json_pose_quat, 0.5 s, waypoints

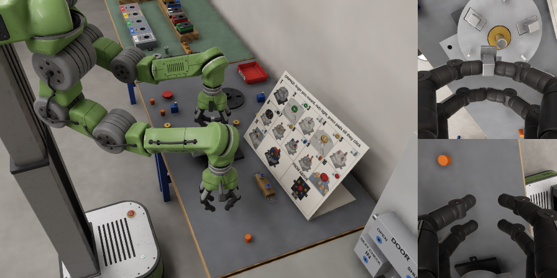R 386 -459 124, 0 0 -100, -96 27 0, 26, tips 18 -21 147, 18 21 147, -18 21 147, -18 -21 147. L 474 -172 150, -1 1 -100, 90 -44 -1, 7, tips 18 12 130, 18 -11 130, -18 -6 131, -18 5 131. Base. Camera 135 -1057 1012, 25 67 -70, 94 -35 -1
{"right": {"position": [0.386, -0.459, 0.124], "rotation": [0.001, -0.603, 0.797, -0.002], "gripper": 0.026, "thumb": [0.018, -0.021, 0.147], "index": [0.018, 0.021, 0.147], "middle": [-0.018, 0.021, 0.147], "ring": [-0.018, -0.021, 0.147]}, "left": {"position": [0.474, -0.172, 0.150], "rotation": [0.005, -0.850, -0.527, 0.000], "gripper": 0.007, "thumb": [0.018, 0.012, 0.130], "index": [0.018, -0.011, 0.130], "middle": [-0.018, -0.006, 0.131], "ring": [-0.018, 0.005, 0.131]}, "base": [0.000, 0.000, 0.000]}

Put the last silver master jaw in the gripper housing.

{"right": {"index": [0.018, 0.021, 0.146], "ring": [-0.018, -0.021, 0.146]}, "left": {"position": [0.467, -0.214, 0.101], "rotation": [-0.003, -0.868, -0.496, -0.001], "gripper": 0.001, "thumb": [0.018, 0.007, 0.127], "index": [0.018, -0.002, 0.126], "middle": [-0.018, 0.002, 0.125], "ring": [-0.018, -0.004, 0.125]}}
